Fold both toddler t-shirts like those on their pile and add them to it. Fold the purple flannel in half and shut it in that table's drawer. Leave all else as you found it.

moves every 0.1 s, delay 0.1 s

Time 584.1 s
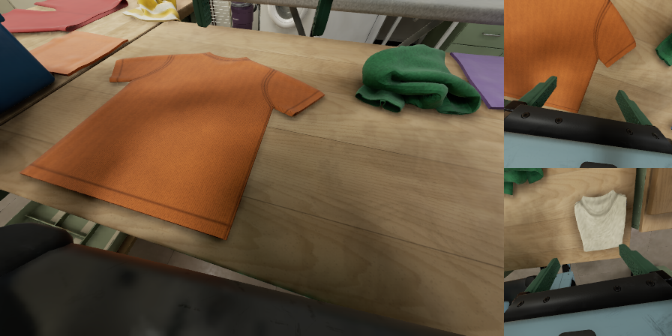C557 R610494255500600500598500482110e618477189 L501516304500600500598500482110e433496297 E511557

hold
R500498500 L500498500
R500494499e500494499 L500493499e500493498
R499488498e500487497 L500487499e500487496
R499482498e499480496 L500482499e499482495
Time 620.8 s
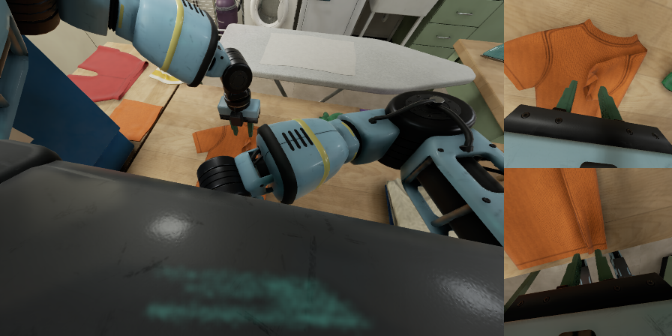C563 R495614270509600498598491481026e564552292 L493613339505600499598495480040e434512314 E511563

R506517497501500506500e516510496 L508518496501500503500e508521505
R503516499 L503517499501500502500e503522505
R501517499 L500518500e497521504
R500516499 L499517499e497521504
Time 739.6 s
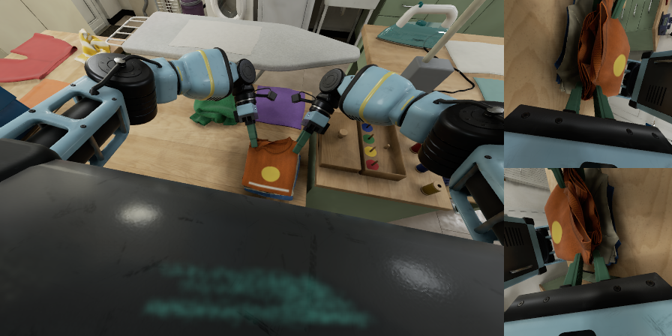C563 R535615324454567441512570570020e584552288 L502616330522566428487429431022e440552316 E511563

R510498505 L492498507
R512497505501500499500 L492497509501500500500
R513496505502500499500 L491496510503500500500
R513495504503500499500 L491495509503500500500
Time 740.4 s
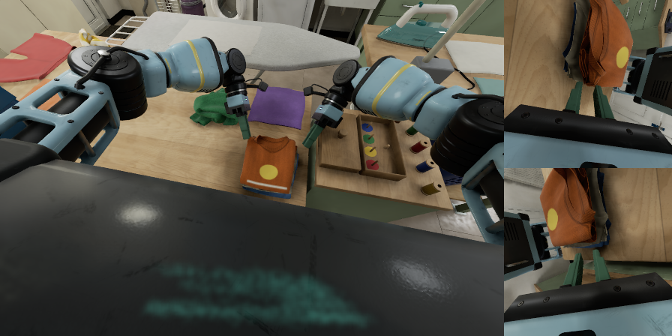C563 R544612327456571446514565575020e589548287 L495612336522571433487434426022e435548317 E511563

R502488497513500498500 L496488498513500498500
R501486497513500498500 L497487498513500497500
R501485497513500498500 L498486498513500497500
R502487498511500498500 L498487498511500498500
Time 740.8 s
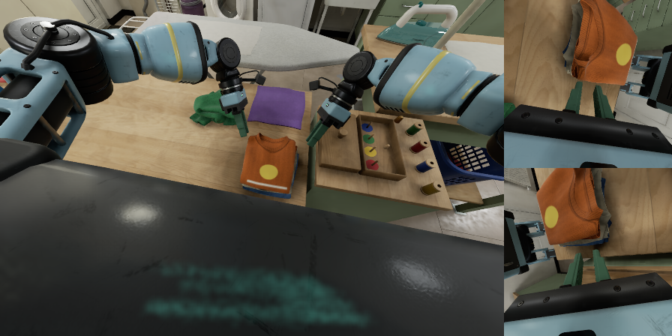C563 R545607327458582460515550585020e601539283 L493607335525582448485450415022e423539317 E511563

R502489498509500498500 L499489498509500498500e486484497
R501494499505500499500 L499494499
hold
L500500500500500500500
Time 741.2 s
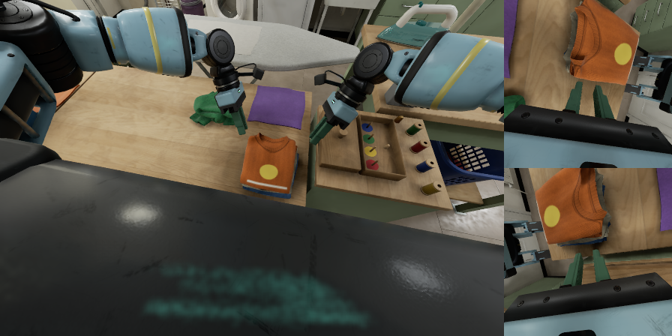C563 R545602326460587472517537591020e607534279 L492603335527587459483463409022e416533316 E511563

R500500500
L500500500
hold
hold
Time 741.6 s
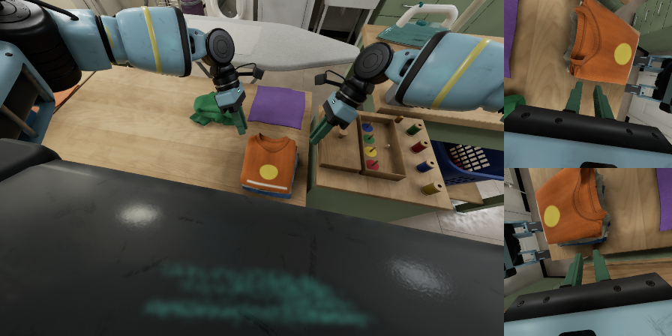C563 R545602326460587472516537591020e607534279 L492603335527587459484463409022e416533315 E511563

B500501500
B500504500
B500508500
B500513500
B500518500
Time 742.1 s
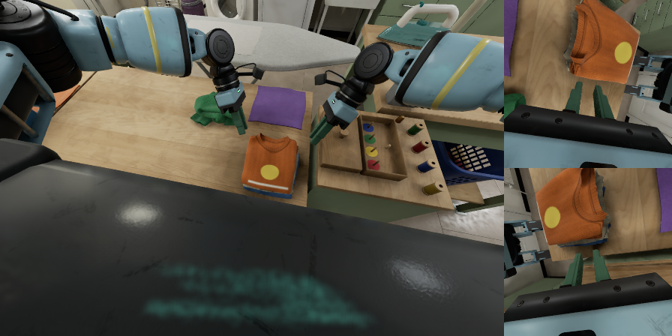C563 R545602326460587471516537591020e607534279 L492603334527587459484463409022e416533315 E511563

B499522500
B499525500
B499528500
B500531500
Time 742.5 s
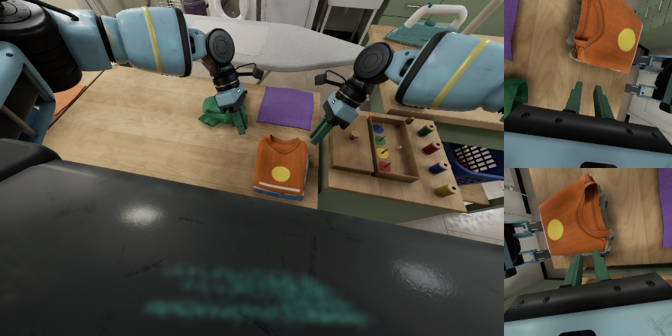C563 R545602326460587471516537591020e607534279 L492603334527587459484463409022e416533315 E511563

B500533500
B499535500
B499537499
B499538499
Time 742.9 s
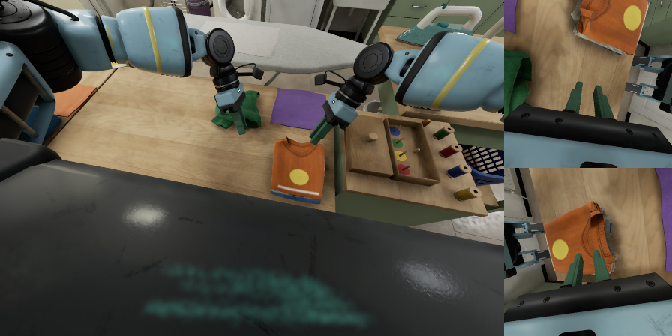C563 R545602325460587471516538591020e607534278 L492603334527587459484463409022e416533315 E511563

B500537500
B500537500
B499536500
B499535500
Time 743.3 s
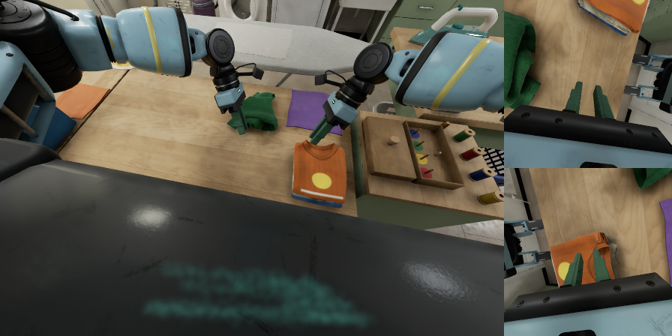C563 R545602326460587471516537591020e607534279 L492603334527587459483463409022e416533315 E512563

B499533500
B499531500
B500527500
B500524500
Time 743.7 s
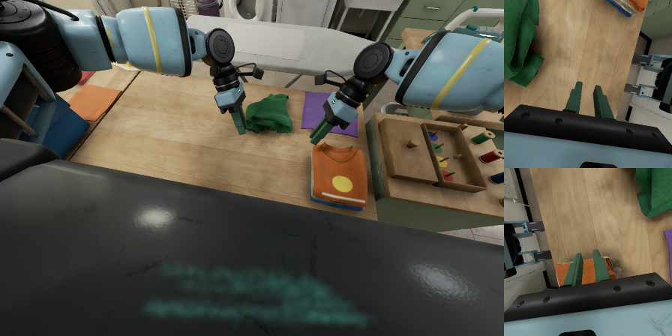C563 R545602326460587471516537591020e607534279 L493603334527587459483463409022e417533315 E512563

B500520500
B500516500
B500512500
B499508500
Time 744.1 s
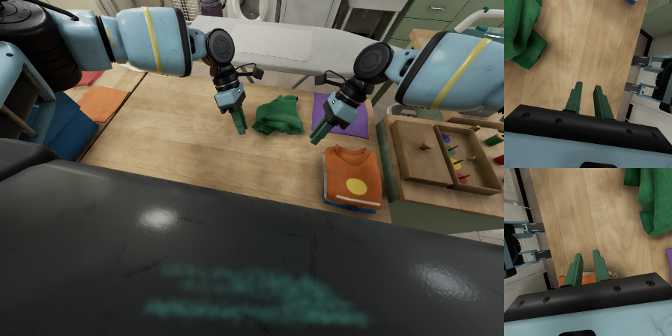C563 R545602326460587471517537591020e607534279 L493603334527587459483463409022e417533315 E512563

hold
hold
hold
hold
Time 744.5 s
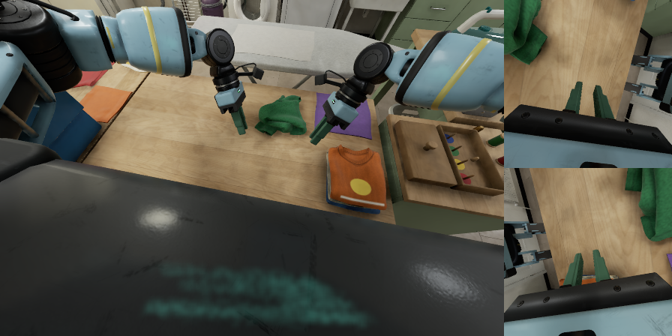C563 R545602326460587471517537591020e607534279 L493603335527587459483463409022e417533316 E512563

hold
hold
hold
hold
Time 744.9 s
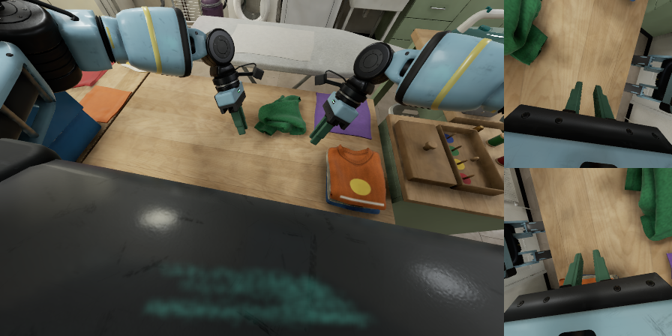C563 R545602326460587471516537591020e607534279 L492603334527587459483463409022e416533315 E511563

R500500502504500498524 L500500502502501500522
R499500503508500496500 L500500504504502500500
R498499504510501494500 L501499506505502501500
R498500506511501493500 L501499507506502501500
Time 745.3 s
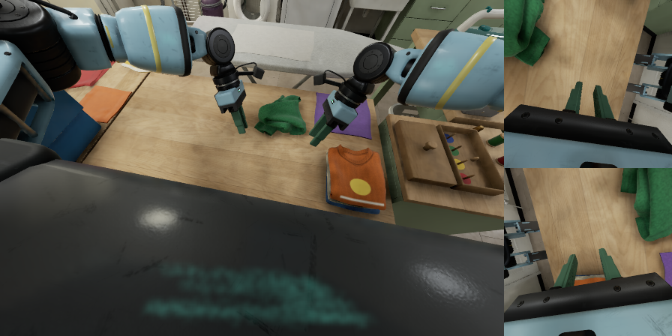C563 R545602326464591478518530594044e608532278 L493603336526589462482466408022e416532315 E511563

R498500508513501492500 L502499508506503501500
R498500507514500491500 L501500509507503501500
R498500507515500491500e497481499 L502499510507503501500
R497500508516501491500e493479501 L501499510508504501500
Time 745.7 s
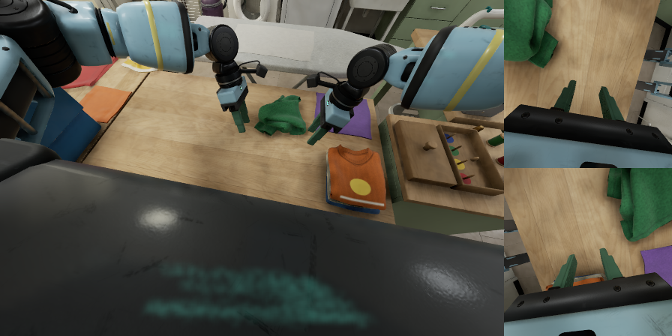C563 R544602329475597497521508597044e608527277 L493602339523592470479475406044e418531316 E511563

R497500508516501490500 L501499510508504501500
R498500508516501490500 L501500510508503501500
R498499509517501490500 L502498511508503501500
R498500508516501491500 L503499510508504501500
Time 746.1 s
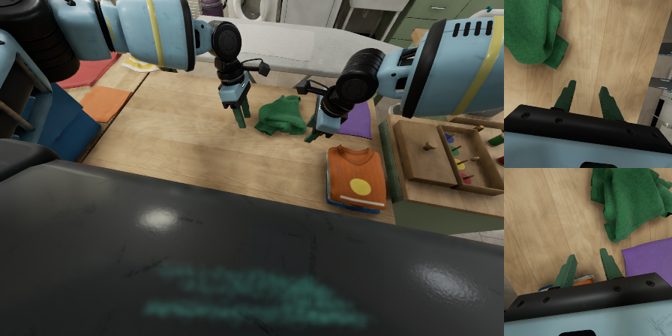C563 R543602333489597522522481596044e605518278 L494602344521596480474486405044e419528316 E511563

R498501507515501491500 L502499509508504501500e505492500
R498501507515501491500 L501499509507503501500
R498500506514500492500 L501499508507503501500
R498501505512500492500e492503506 L501500507506502501500
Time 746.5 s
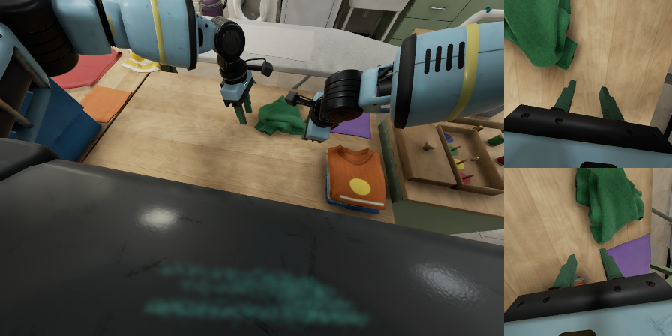C563 R542603336502590544519457588044e599514280 L494602348518598490469496405044e421526316 E511563

R498500505511501493500e496511506 L502499506506502500500e500499500
R498500504509501495500 L501500505504502500500e500496499
R500499503505500497500 L501499503502501500500e503496500
hold
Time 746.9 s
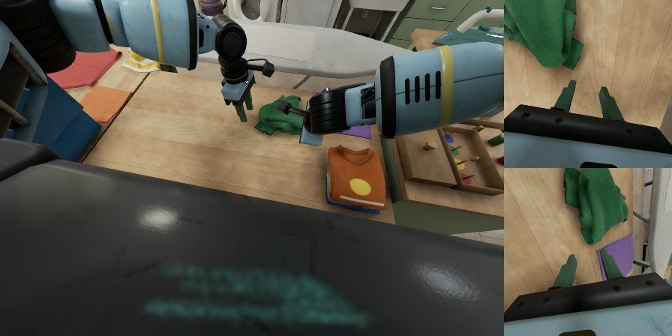C563 R541603338510582556515443581044e596516282 L495601350517598496466503406044e421525316 E511563

R500500500500500500500
hold
R500500500500501501493 L500500500500499500503
R500500500499504502500 L501500500500496501500
R500500501498507503493 L502500501501493501495
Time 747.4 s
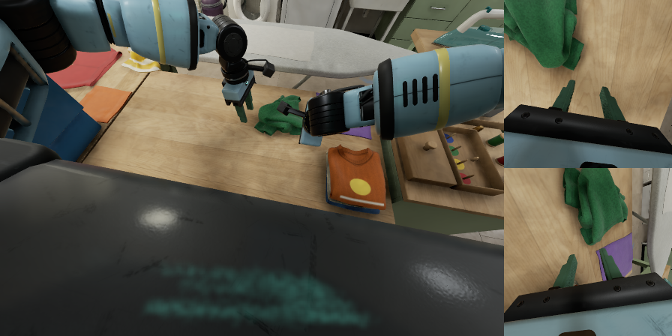C563 R541603338510582556516443580037e596517282 L495601350517598497467503406047e422524316 E511563

R500501502498509504500 L503501501501491501500
R500501502497511505500 L503502501500490501500
R500502502497512506500 L503502501500488501500
R500502503497512506500 L503502501500487501500
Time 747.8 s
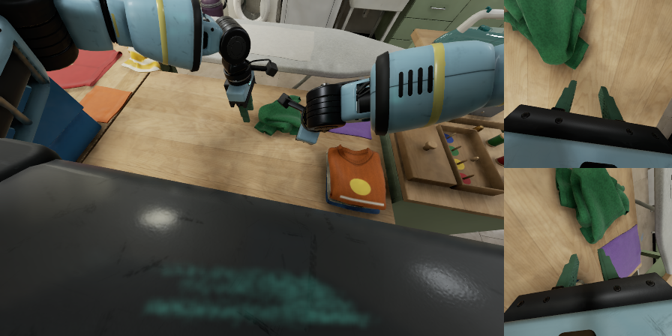C563 R541603339513585551531448579036e595518283 L496602351516599500481503402042e423524316 E511563

R501503502496513507500 L504503501500487501500
R500503503496515507500 L505504502500486502500
R501504503496515507500 L505504502501485502500e510495500
R500505504496515508500 L505504503501484501500e511494500
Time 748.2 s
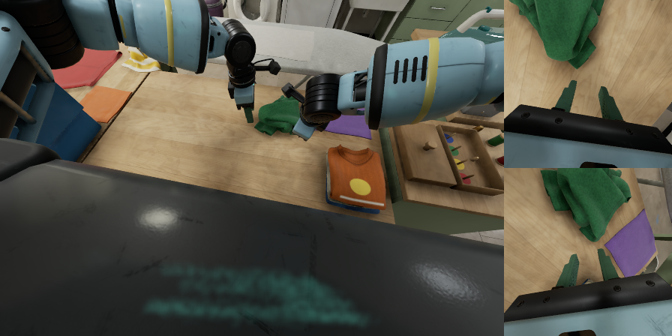C563 R541605340514589544552456573036e595521284 L498603351513599503502503400042e426523316 E511563

R500504505496516508500 L505505502500484501500
R500505504496517508500 L505506502500484502500
R500505504496517508500e498506502 L506506503500483502500
R501506504496516508500e498506502 L506506503501483502500
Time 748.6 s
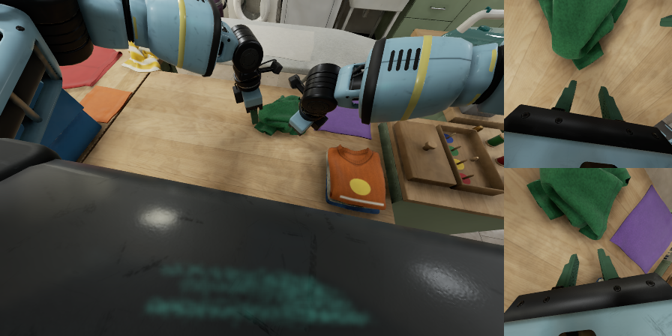C563 R541607342513593535574468559036e595525285 L501606352510599507526504404042e431522316 E511563

R500506505496516508500 L506506502501484501500
R500505505496516508500 L506506503500484501500
R500506505496516508500 L506508503500484502500
R500507505496515508500 L506509502500485502500e516500499
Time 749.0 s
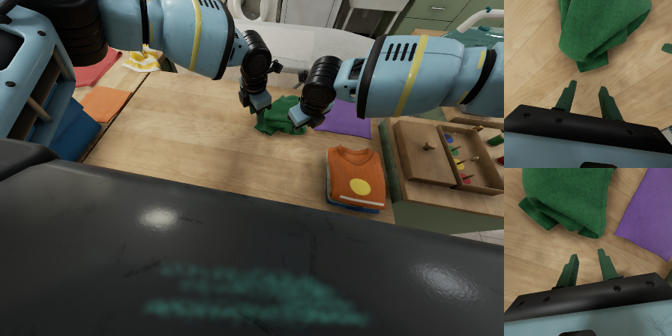C563 R541609344508596526589481541036e594528286 L503609354506599509549505413042e437522317 E511563

R501507506496515507500 L505509502500485501500e514500499
R501508506496515506500 L505508503500485501500e512506500
R500511507496514504500 L505511503499486500500e512510501
R500515508495514503500 L505515503498486499500
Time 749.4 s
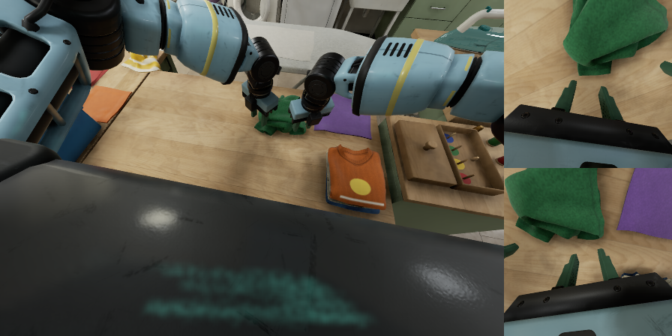C563 R542612346504598518598492520036e593533286 L506612355502600509568506426042e443524317 E511563

R500517509495514503500 L505518504498486499500
R500517509495514503500 L505518504498486499500
R501517507496513503500 L504517504498487499500e505522501
R500516506496511502500 L502515503498488500500
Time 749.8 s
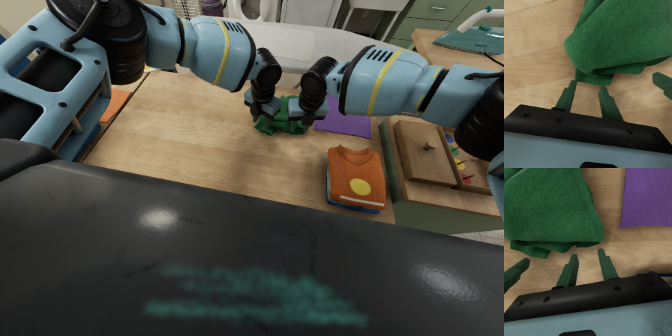C563 R541620350502600510600498499036e588539289 L508620356501600506582503442042e448530317 E511563

R500514505497507501500 L501514503498493500500
R500513503498502501500 L501512502
R501511502499500501500 L501511501
R500510502498500500500 L501510501500500500500
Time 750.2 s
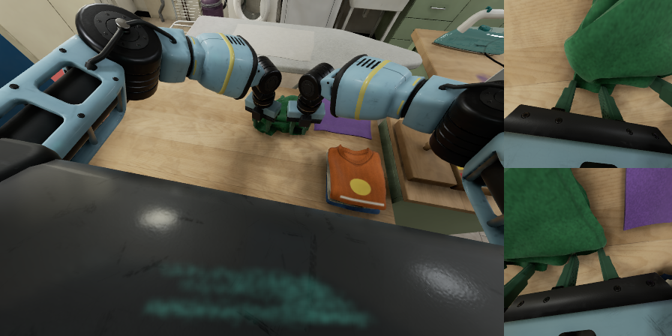C563 R542626352501600505600500491036e584545290 L508626357501600504586501450042e449537317 E511563

R500507502 L501508501
R500505501499500500500 L500506501499500500500
hold
hold
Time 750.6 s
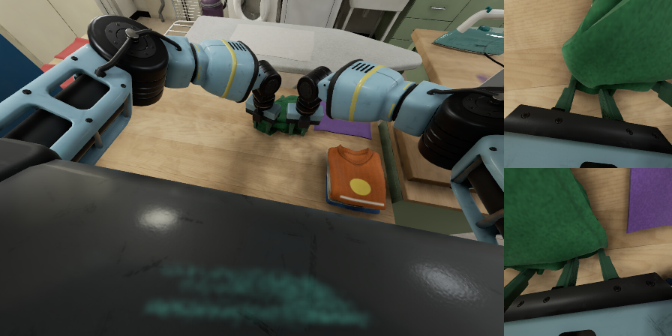C563 R542628352501600503600499491036e581548290 L509628358501600503586501450042e451540317 E511563

R500501501
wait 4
R500501500500500500497 L500502500500500500497
hold
L499503500500500501497
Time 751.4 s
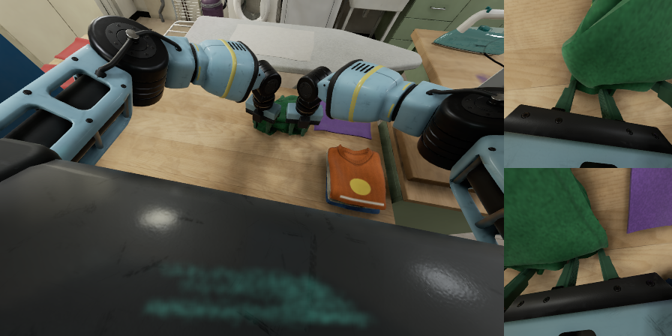C563 R542628352501600503600499491035e581548290 L509628358501600503586500450039e451540317 E511563

R501501501500500500497
L499502500500500500497
R500501500500500500497
L499503500500500501497
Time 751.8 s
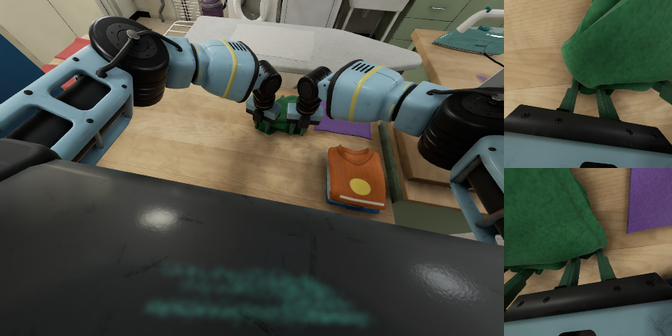C563 R542628353501600503600499491030e581548290 L509628358501600503586500450034e451541317 E511563

R500501500500500500497
L499502500501500500497
R500501500499500500497
Re498497501 L498503501500500500497
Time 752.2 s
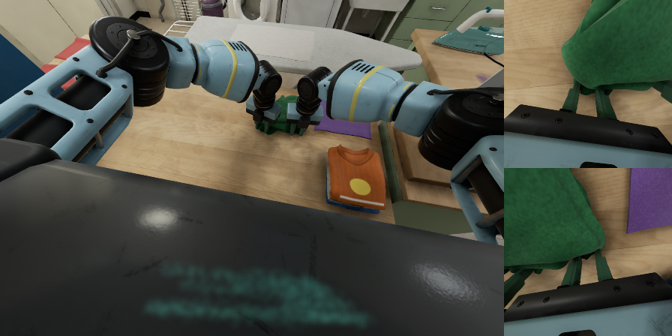C563 R542628353501600504600499491025e581548290 L509628358501600503587501450028e451540317 E511563

R500501500500500500497
L499502500500500501497
R500501501500500500497
L499502500500500501497
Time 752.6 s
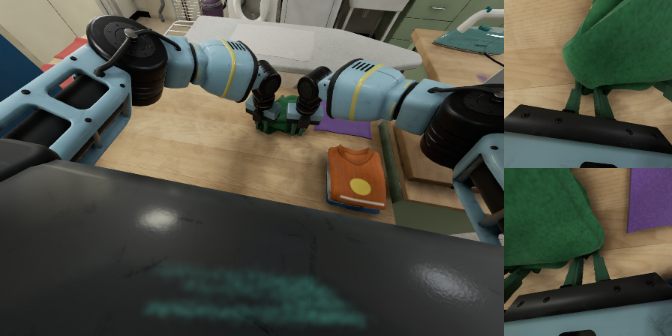C563 R542628352501600503600499491019e581547290 L509628358501600503587500450023e451540317 E511563

R500501500500500500497
L499503500500500500497
R501501500500500500497
L499502500500500500497
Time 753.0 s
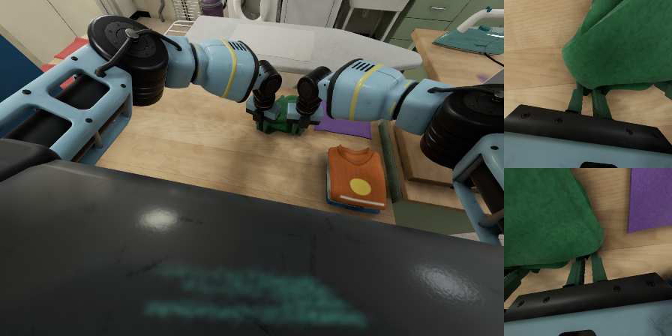C563 R542628352501600504600500491013e581547290 L509628358501600503587501450017e451540317 E511563

R500501501499500500497
L498502500500500501497
R500501500500500500497
L499502500500500500497
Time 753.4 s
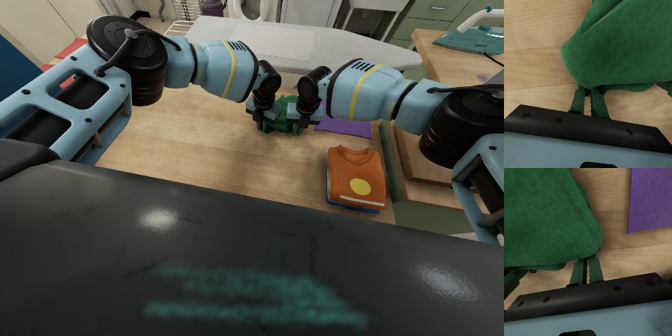C563 R542628352501600503600500491006e581547290 L509628358501600503587501450012e451540317 E511563

hold
L499503500500500500497
hold
R500501500500500500507
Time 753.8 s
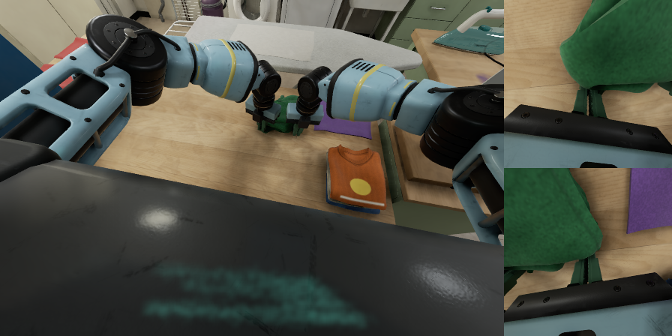C563 R542628352501600503600500491004e581547290 L509628358501600503587500450005e450540317 E511563

hold
R500501501500500500507
L500502500500500501507
hold
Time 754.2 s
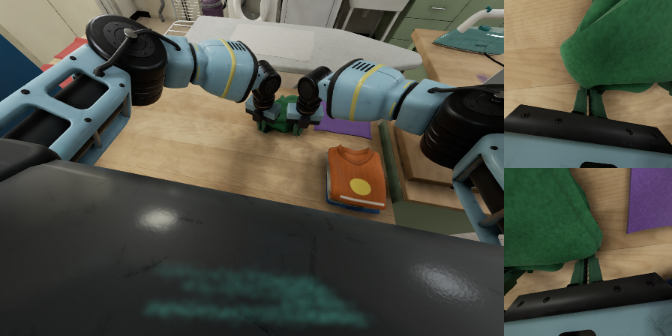C563 R542628352501600503600499491004e581547290 L509628358501600504587501450005e450540317 E511563

L499503500500500500507
hold
R500501500
hold
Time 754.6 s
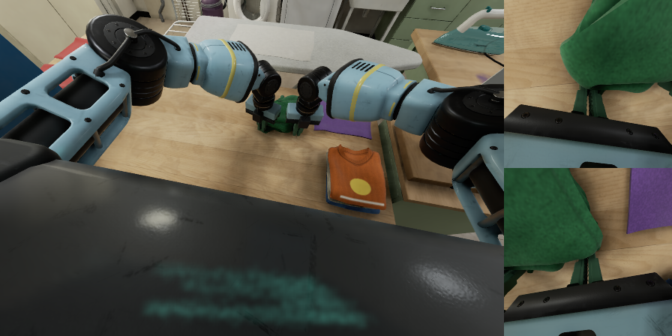C563 R542628352501600503600499491004e581547290 L509628358501600504587501450006e450540317 E511563

hold
R499498497500500500492 L497500497500499500492
R498495492500501500500 L494497494
R498491489 L491492491500498500497
R498489487 L489488489500497500500
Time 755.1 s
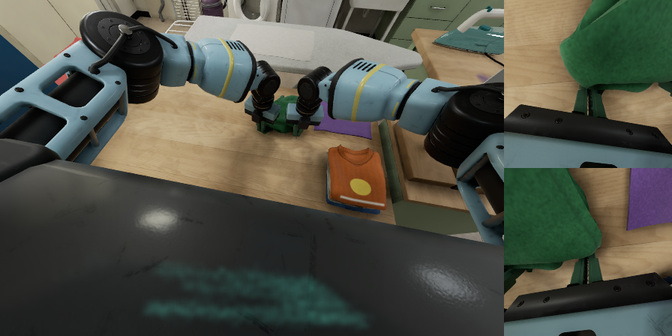C563 R541627350501600504600499491004e583546290 L508627356501600504587501451005e448539317 E511563

R497487485501501500500 L488485487501496500500e484478501
R498485485 L487484487501496500500e484477500
R498484485 L488484488500496500500e484480499
R499484486501501500500 L489485489500497499500
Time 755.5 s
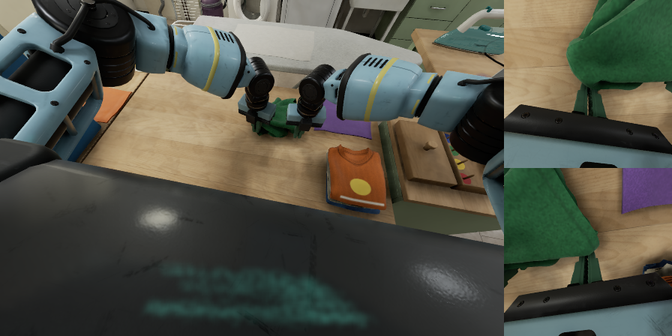C563 R540622345501600505599499490004e589541288 L503622351501600505590501456005e441530317 E511563

R499482487 L488482489501497499500
R499479487502501500500 L486479489502497499500
R498477486502501501500e511480494 L485477489502497499500
R498476486502501501500e512482493 L486477489501496499500
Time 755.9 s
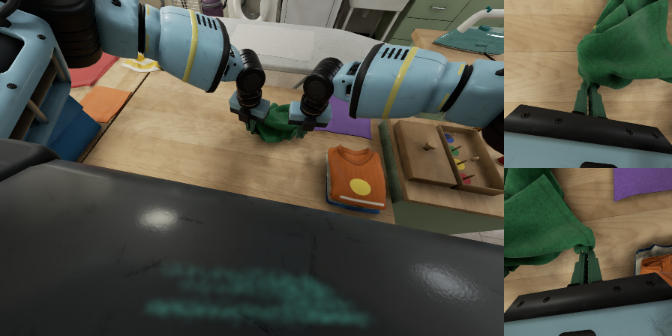C563 R540614339501600507599500488004e594535286 L497614346502600507592501460005e433522316 E511563

R499474487502501500500e511482493 L486474490501496499500e474489494
R500473488502501500500 L487473490502497499500e473489494
R500470489502501500500e505489496 L487470491502497499500e478483492
R499470490502501501500e508483492 L489470491502496499500e482480490
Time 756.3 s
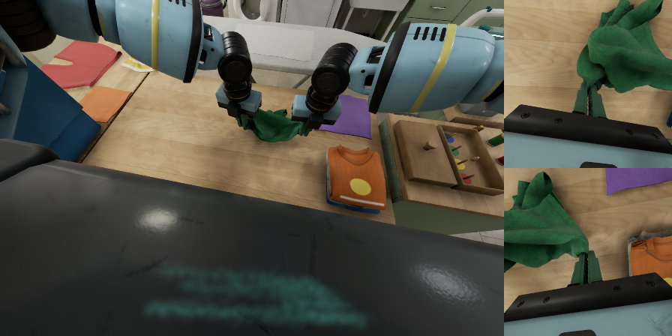C563 R540602333501599511599501487004e599526283 L491602342504599510593500465005e423515314 E511563

R500471491502501501500 L490471493501496498500e482483490
R500469493502501501500 L490469494501497498500e481483489
R501467494502501502500 L490467495501497497500e480484488
R501466494503500502500 L491466495501497497500
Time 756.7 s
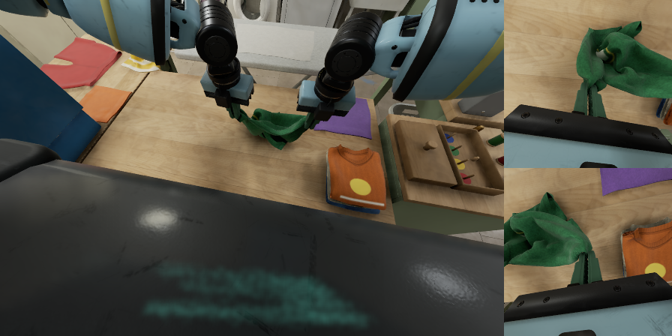C563 R539589329500599514599502485004e602518279 L486589339506599513595498469005e414507309 E511563

R502466493502501502500 L492465495501497497500
R502463494502501503500 L493463496501496497500
R502461495502501503500 L493462497501496496500e484486486
R501461496503501502500 L493462497501497496500e485486485
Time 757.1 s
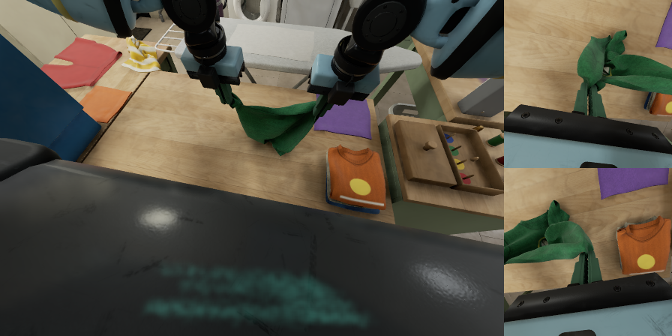C563 R540574326496598518599506485004e607512274 L483573337510598516596494474005e406501304 E511563

R501461496503501502500e504482488 L494461498501497496500e486491488
R501462497502500502500e503483489 L495462499501497497500e487500493
R501462498503500502500e502485490 L497462500502497497500
R501465498503501502500e502488491 L498465499502497497500e492499495
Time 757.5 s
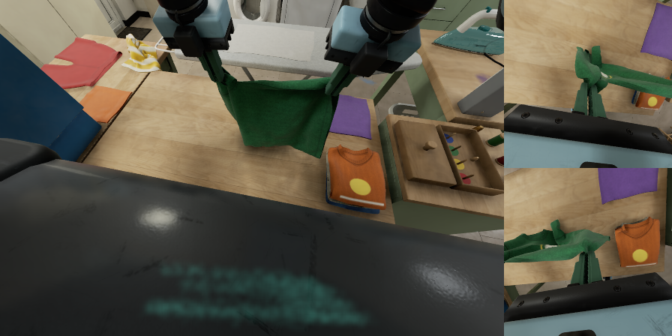C563 R541556325493597522598510484004e609505269 L480556336515597518597489478005e400498299 E511563

R501463499503501503500e501487490 L499463499502498496500e494500497
R500463500504500502500 L500463500503499497500e496497496
R500462500505500502500 L501462500504500497500e498497497
R500461499505500502500 L501461500504500497500e499498498
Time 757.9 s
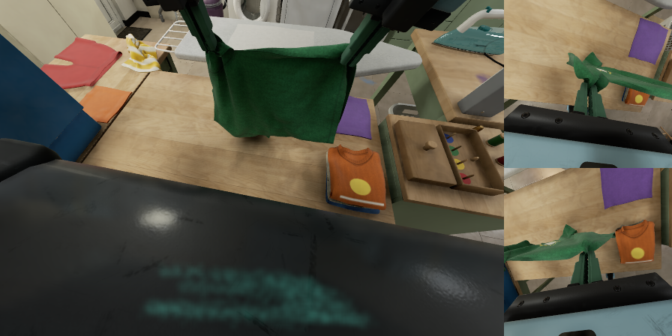C563 R541540324490596527598515484004e609499265 L480541335519596522597485480005e397497296 E511563

R501462500505500502500 L500462500503500496500e499501500
R501462501505500501500 L499462500504499496500e501498499
R500466501504500501500 L498466501504499497500
R499471500504500501500 L499471500503500498500
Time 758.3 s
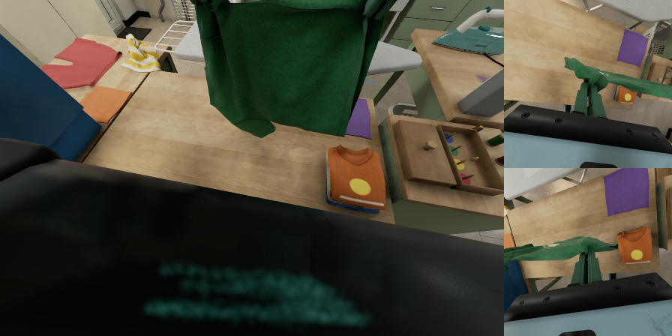C563 R541526324488593534597518486004e608493261 L480525335524593527596481479005e397496296 E511563

R499474501504500502500 L501475500503500498500
R500480501503500501500 L501480499502500498500e502501502
R500489501 L500489500501500498500e502504504
L500497501e500503502
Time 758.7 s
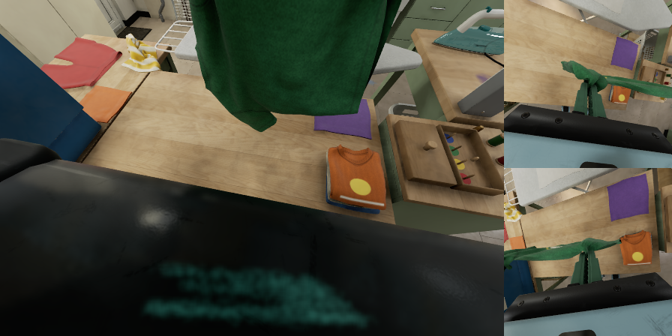C563 R541512324486591539597520487004e607490260 L479512335527591532595479479005e398494295 E511563

R500501500
hold
R501500500500501501500
hold
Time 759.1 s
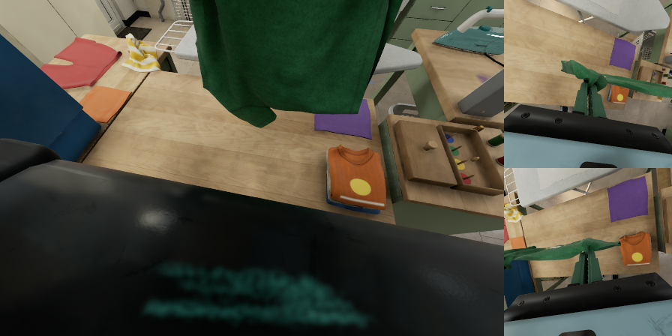C563 R541511324486591539597520487004e607489260 L479511335528591532595478479005e398495295 E511563

R500500500
hold
hold
hold
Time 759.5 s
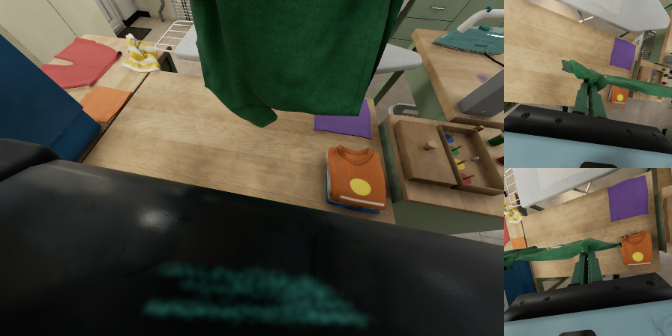C563 R541511324486591539597521486004e607490260 L479511335528591532595478479005e398495295 E511563

hold
hold
hold
E500499
E497484
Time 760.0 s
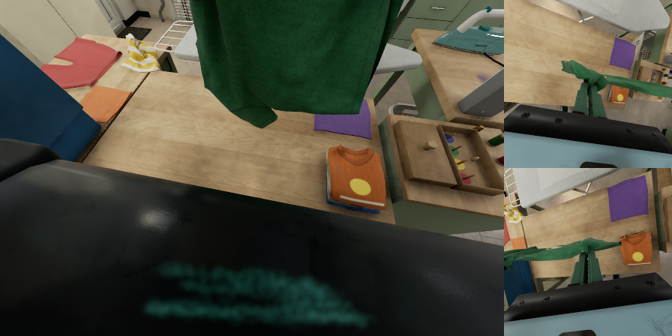C563 R541511324486591540597521486004e607489260 L479511335528591532595478479005e398495295 E511563

E491455
E484424
E481405
E481408
